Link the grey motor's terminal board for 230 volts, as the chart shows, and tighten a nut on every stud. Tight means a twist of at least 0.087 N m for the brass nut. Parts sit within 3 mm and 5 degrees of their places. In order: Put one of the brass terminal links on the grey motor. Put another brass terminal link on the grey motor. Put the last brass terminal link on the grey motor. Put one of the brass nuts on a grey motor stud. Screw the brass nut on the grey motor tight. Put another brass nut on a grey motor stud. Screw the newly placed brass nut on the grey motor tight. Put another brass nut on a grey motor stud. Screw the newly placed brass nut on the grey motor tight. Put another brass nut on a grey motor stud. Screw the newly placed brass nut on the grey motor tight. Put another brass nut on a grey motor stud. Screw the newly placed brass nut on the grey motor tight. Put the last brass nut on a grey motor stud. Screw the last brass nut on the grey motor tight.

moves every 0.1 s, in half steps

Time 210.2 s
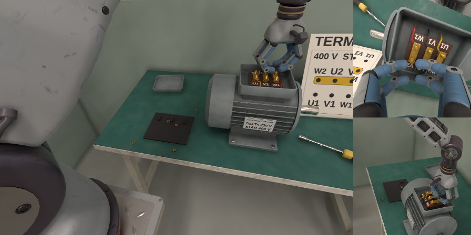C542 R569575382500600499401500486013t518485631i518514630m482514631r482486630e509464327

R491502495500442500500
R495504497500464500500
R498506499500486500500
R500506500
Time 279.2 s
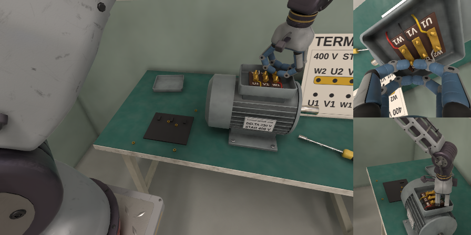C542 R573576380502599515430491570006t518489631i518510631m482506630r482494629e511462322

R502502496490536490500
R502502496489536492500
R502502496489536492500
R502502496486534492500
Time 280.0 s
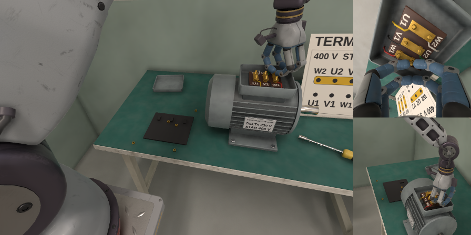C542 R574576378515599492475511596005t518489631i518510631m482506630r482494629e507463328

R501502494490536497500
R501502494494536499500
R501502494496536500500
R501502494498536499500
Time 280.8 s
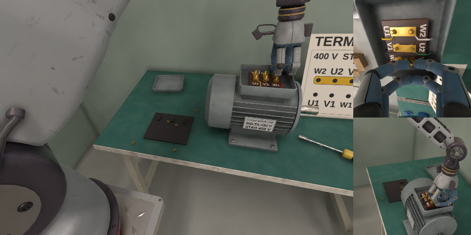C542 R574576375507598481528517594006t518489630i518511631m482506630r482494629e510468331

R498502495500536500500
R498502495500536500500
R498502495498538499500
R498502495498538499500
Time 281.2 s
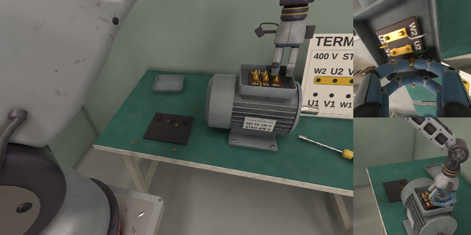C542 R574576374502598479553517583006t518489630i518511631m482506630r482494629e512469331

R497502494500536500500
R497502494501536498500
R497502494500536500500
R496502495500538500500
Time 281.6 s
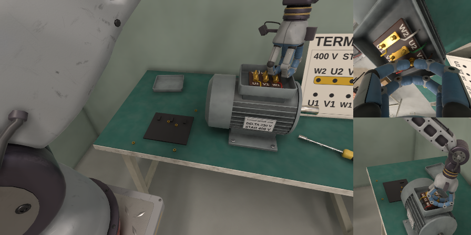C542 R573576373497598479573516566006t518489630i518511631m482506630r482494629e513470330

R497500496500538500500
R497500496500534500500
R496500495500530500500
R496502495498522499500
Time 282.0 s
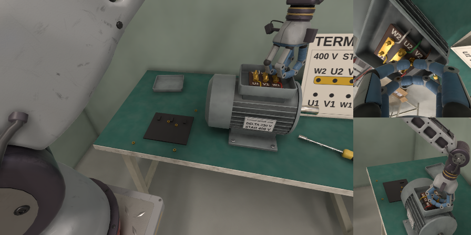C542 R572576373492598481588516545005t518490630i518510631m482506630r482494629e514470329

R497502496500512500500
hold
hold
R500500500500500500500
hold
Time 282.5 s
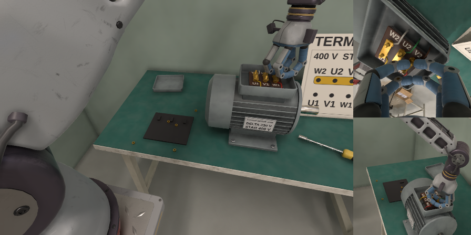C542 R572576372491598482590516540005t518490630i518511631m482506630r482494629e514470329

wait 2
Rt500503498i500496498r500503498
Rt500501499i500498499m500499499r500501499
Rt500499500i500501500m500501500r500499500
hold
Rt500499500m500501500r500499500
Rt500498500i500502500m500501500r500499500
Rt500497500i500504500m500503500r500497500
Rt500497500i500504500m500503500r500497500
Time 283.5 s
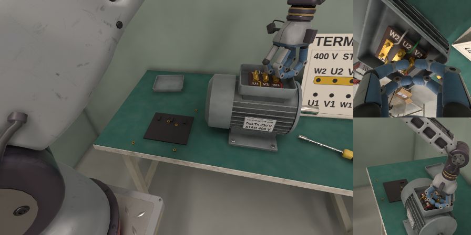C542 R572576372491598482590516540010t518487630i518513631m482508630r482492630e514470329

Ri500502500m500505500r500495500
Rm500504500
hold
R500496500500494500500
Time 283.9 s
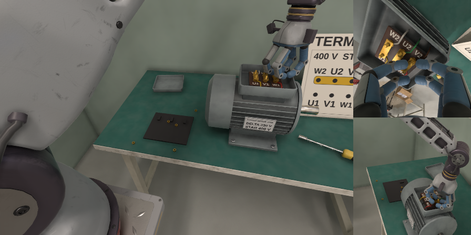C542 R572576372491598482590516540014t518485630i518515631m482513630r482487630e514470329

R503492499500486500500
R505494503499464502500m500501500r500499500
R507498508499440502500t500500501r500499501
R506502510500420500500
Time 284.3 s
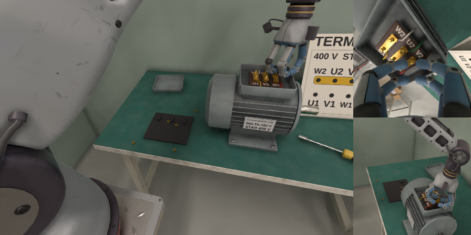C542 R573575373495598480577517562014t518485630i518515631m482514630r482486630e513470330

R506500510500408500500
R506500514500404500500
R505500516500404500500
R501500514504404500500
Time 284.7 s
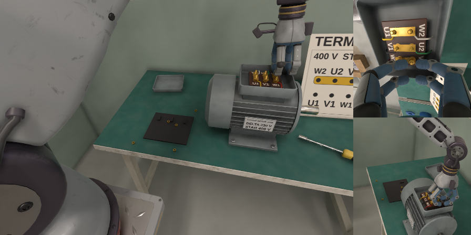C542 R574575376509598482519517597014t518485631i518515631m482514630r482486631e509467331

R498500512511404501500
R497498510520412506500
R495500509524420511500
R496500507526424514500
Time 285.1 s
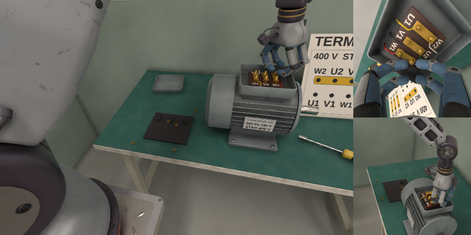C542 R574576379511599502455504589014t518485631i518515631m482514630r482486631e508461325

R495500509523424517500
R494500506517422518500
R492500507510414515500
R489498508505406507500
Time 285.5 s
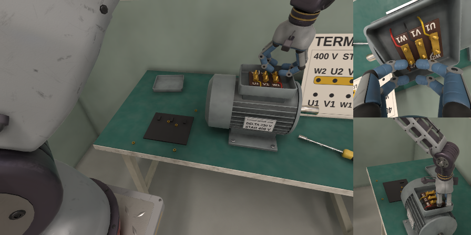C542 R572575381494599516413487548014t518485631i518515631m482514630r482486631e513463322

R487500507503402504500
R487500502501404503500
R487502500499412502500
R487500500499426502500
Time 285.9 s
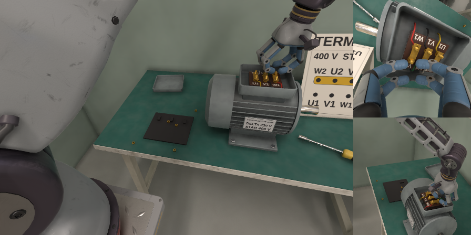C542 R569575381483598508403484482014t518485631i518515631m482514630r482486631e515467325

R492504498499450502500
R496508498500474500500
R498506499500490500500
hold
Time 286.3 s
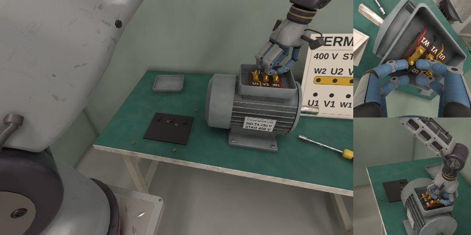C542 R567576381481598503411484458014t518485631i518515631m482514630r482486631e515469327

hold
Rt500504500i500497500m500497501r500504500
Rt500505500i500495500m500496501r500505500
R502500501t500505500i500495500m500495500r500505500
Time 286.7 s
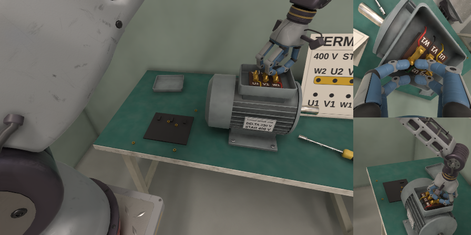C542 R568576381481598503411484458007t518489631i518512631m482512631r482489631e515469327

Rt500501500i500495500m500495500r500505500
Rt500498500i500499500m500495500r500505500
Rm500495500r500505500
Rt500502499i500496498m500498498r500502498
Rt500505498i500494497m500496497r500504497
Ri500493497
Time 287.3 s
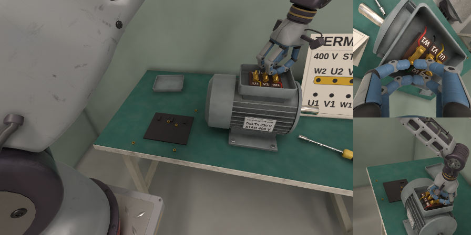C542 R568576381481598503411484458005t518490631i518511631m482507630r482494630e515469327

Rt500504498m500496497r500504497
Ri500492496m500495497r500505497
Rt500505497i500491495m500494496
Ri500490495r500506497
Rt500506496i500489494m500493496r500507496
hold
Rt500507496i500488493m500491495r500509495
hold
R500502500500504500500t500508495i500486492m500490494r500510494
R502502501500510500500
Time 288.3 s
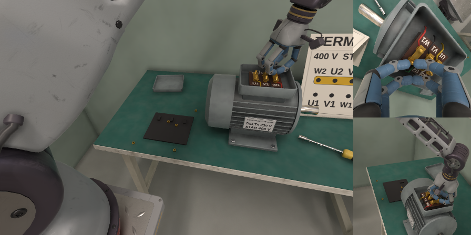C542 R568576381481598504410484460005t518490631i518511631m482506629r482495629e515469327

R502502501500516500500t500509495i500485491m500488493r500512493
R502502501500520500500t500510494i500484490m500488492r500512492
R502502501500516500500
hold
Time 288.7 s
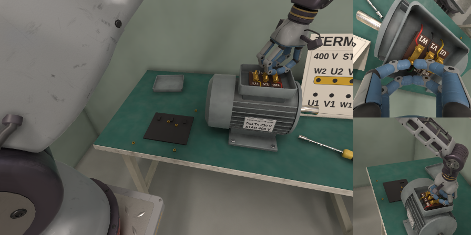C542 R568576381482598506406484471005t518490631i518511631m482506629r482495630e515469326

hold
hold
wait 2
R500502500500508500500
R502502501500516500500
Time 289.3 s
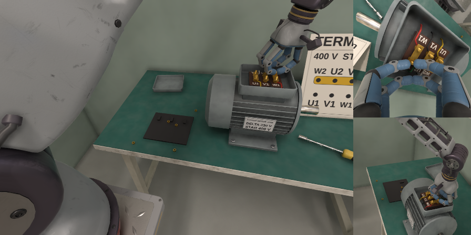C542 R568576381482598506405484474005t518490631i518511631m482506629r482495630e515469326

R502502501500520500500
R500502500500518500500
hold
R498502499502504501500
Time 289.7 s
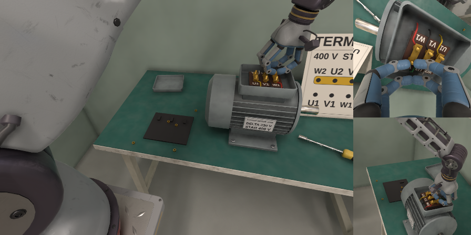C542 R569576381483598508403484484005t518490631i518511631m482506629r482495630e515468325

hold
R497502501500502500500
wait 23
Rt500513492i500480487m500484489r500516489
Rt500513491i500479486m500483488r500517488
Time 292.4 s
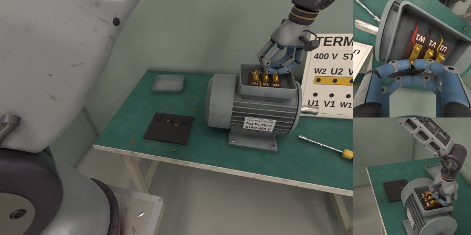C542 R569576381483598508402485484005t518490631i518510631m482506629r482495629e515468325

R499502502500506500500
R500502500500512500500
R500502500500514500500
R500502500500514500500
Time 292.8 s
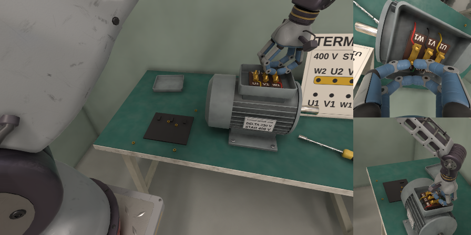C542 R569576381484598509402485491005t518489631i518510631m482506629r482495629e515467325

R502502501500514500500
R502502501500514500500
R499500502500510500500
hold
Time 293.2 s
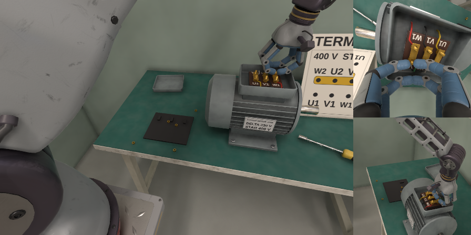C542 R570576382485598511401485499005t518489631i518510631m482506629r482495629e515467324

hold
hold
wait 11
R500502500502508501500
R502502501502516501500
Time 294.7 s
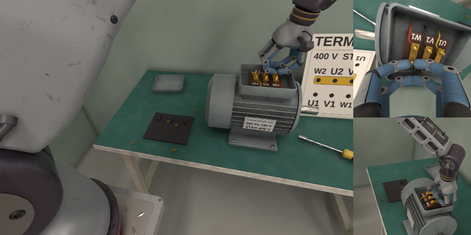C542 R570576382485598512401485503005t518489631i518510631m482506629r482495629e515467324

R502502501500522500500
R502502501500524500500
R502502501500524500500
R502502501500524500500
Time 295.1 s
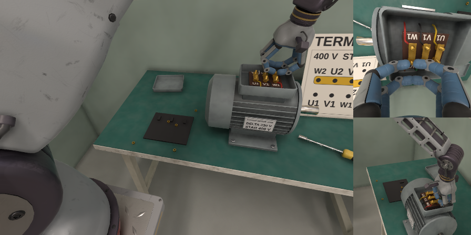C542 R571576381487598514403485519005t518489631i518510631m482506629r482495629e514466323

R502504501500522500500
R502504501500520500500
R500504500500514500500
hold
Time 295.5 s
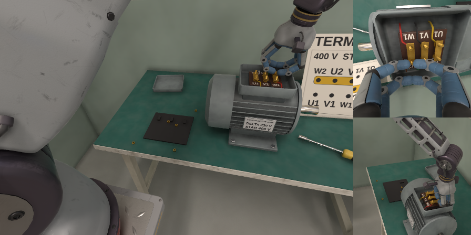C542 R571576381489598515406485530005t518489631i518510631m482506629r482495629e514465323

hold
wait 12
R497504501501502503500
R499502502503504506500
R500502500502508508500
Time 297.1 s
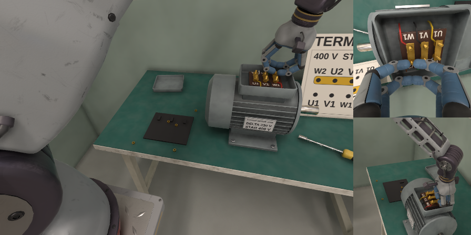C542 R571576381487598516407482531005t518489631i518510631m482506629r482495629e515466322

R500502500502508508500
R499502502502506505500t501514490i499479484
hold
R497502501i499479484
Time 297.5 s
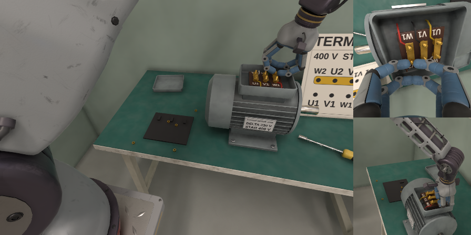C542 R571576381484597518408479534005t519489631i518510631m482506629r482495629e516467322

Ri499479484
Ri499479485
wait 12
R500500500500500500500
hold
hold
hold
Rt499510494i500484490m500488492r500512492
Rt500503498i500495497m500496498r500504498
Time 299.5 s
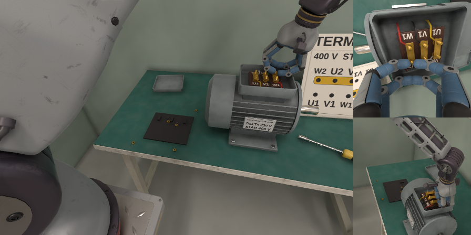C542 R571576381484597518408479534005t519489631i518510632m482506629r482495629e516467322

Rt500499500i500501500m500500501r500500501
Rm500501500r500499500
Rt500499500
Rt500498500i500502500m500500499r500499499
Rt500496500i500504500m500503499r500497499
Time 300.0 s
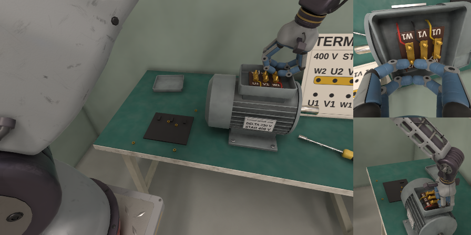C542 R571576381484597518408479534008t519488631i518512632m482508630r482493630e516467322

Rt500497500i500503500m500505500r500495500
Rt500499500r500495501
Rm500503501r500496501
hold
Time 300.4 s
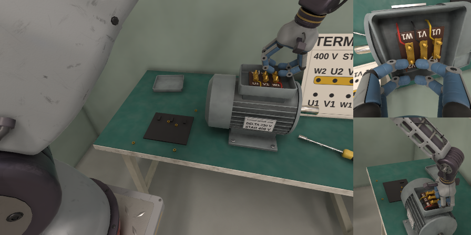C542 R571576381484597518408479534012t519486630i518514632m482512630r482488630e516467322

R500498500t499500500
R497496501
R497490501i500500499
R498486499
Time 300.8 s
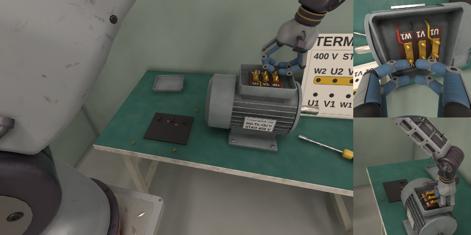C542 R571575382484597518408479534012t518486630i518514631m482512630r482487630e516466322

R500484500m500501500
R500486500
R500492500i500499500m500501501r500499500
hold
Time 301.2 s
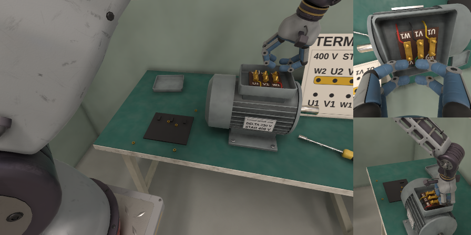C542 R571572381484597518408479534011t518486630i518514631m482513631r482487630e515465321

hold
R500490500t500498500i500502500m500502500r500498500
R497480501t500495500i500505500m500505500r500495500
R491470500
R480464499498500499500
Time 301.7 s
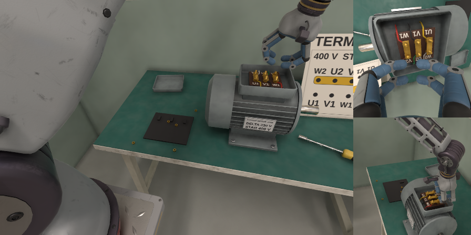C542 R570569381484597518408479534019t518482630i518517631m482517631r482483630e513463321

R462466500
R441478500498498499500
R424492498496498498500
R413500497
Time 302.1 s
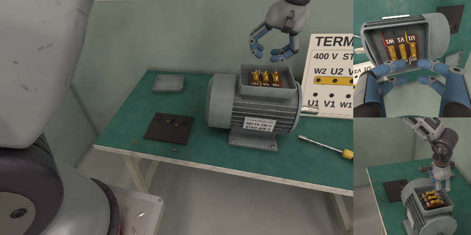C542 R559564381485598516408480534021t518481630i518518631m482518631r482482630e505455319

R407504496496498498500
R406504493497498496500
R407502496497498496500
R407502496496500498500
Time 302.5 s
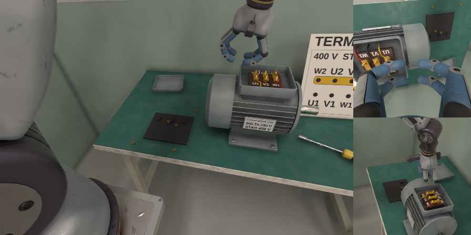C542 R539564380488598514407483533021t518481630i518518631m482518631r482482630e493447317

R407502496496500498500
R408502494496498498500
R411508493496498498500
R413514489496498498500
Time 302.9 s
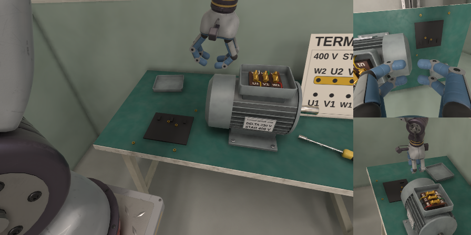C542 R519565379490599512407486533021t518481630i518518631m482518631r482482630e482441315

R413520489496498498500
R413528489496498498500
R415538489496498498500
R421544487
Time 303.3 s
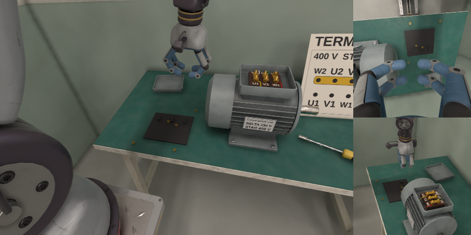C542 R500571376491599509406489532021t518481630i518518631m482518631r482482630e474439315

R425550487496498498500
R430552487
R430552487496498498500
R429552485
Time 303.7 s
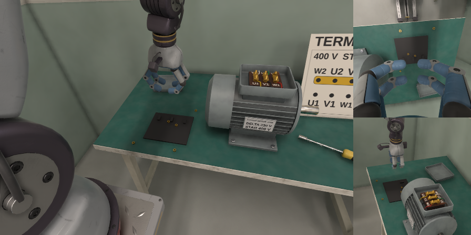C542 R485583373493600506405491531021t518481630i518518631m482518631r482482630e469441321

R425552487497498496500
R425552487
R425552487496498498500
R429556485
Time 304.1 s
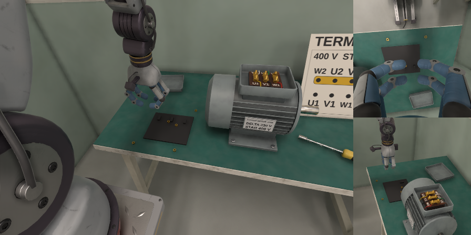C542 R469594370495600504405494530021t518481630i518518631m482518631r482482630e463445330

R434562487499498497500
R444568490497498496500
R453574495
R462578500498500499500
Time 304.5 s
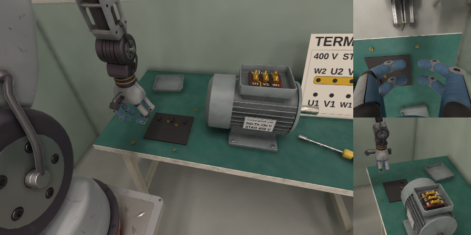C542 R456609368497600502404497529021t518481630i518518631m482518631r482482630e456454344

R472576501499500497500
R481568501497498496500
R488550501
R494528503
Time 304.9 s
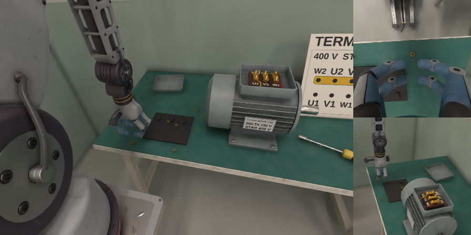C542 R451623368499600500404499528021t518481630i518518631m482518631r482482630e452467356

R497510501
hold
R500500500
hold
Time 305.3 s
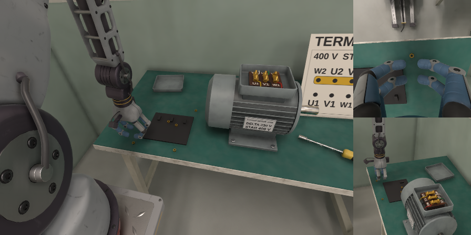C542 R451625368500600500404500528021t518481630i518518631m482518631r482482630e451468357

hold
R500500500500500500500
R502500501
R503500504 B498500500
R502500505 B497500500
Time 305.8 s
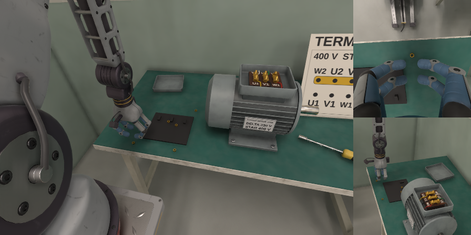C542 R451625368500600501404500528021t518481630i518518631m482518631r482482630e451468357

R501500507 B496500500
R503500511 B495500500
R504498514 B493500500
R503498515 B493500500
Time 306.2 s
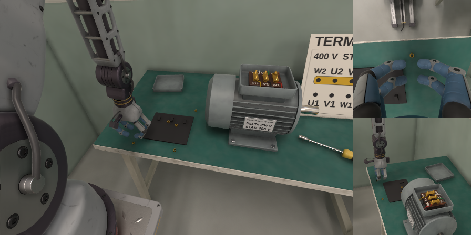C542 R451625368499600501404499528021t518481630i518518631m482518631r482482630e451468355

R503500515 B492500500
R505502516 B492500500
R505500516 B491500500
R505500516 B491500500
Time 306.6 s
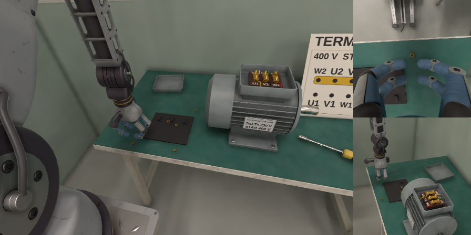C542 R451625368500600500404500528021t518481630i518518631m482518631r482482630e451469352

R505500516 B491500500
R504500518 B492500500
R503500515 B493500500
R504500514 B493500500
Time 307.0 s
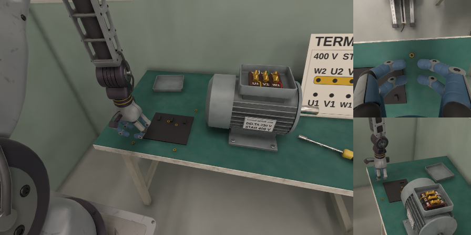C542 R451625368500600500404500528021t518481630i518518631m482518631r482482630e451470349

R505500512 B493500500
R503500511 B494500500
R501500507 B496500500
R500500504 B497500500
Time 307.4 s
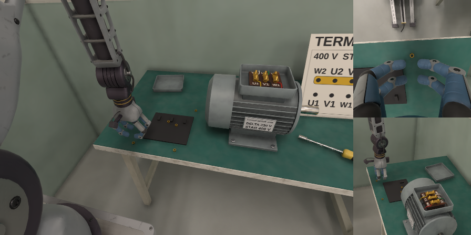C542 R451625368500600500404500528021t518481630i518518631m482518631r482482630e450470347

R501500503
hold
hold
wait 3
R500498500e499500497
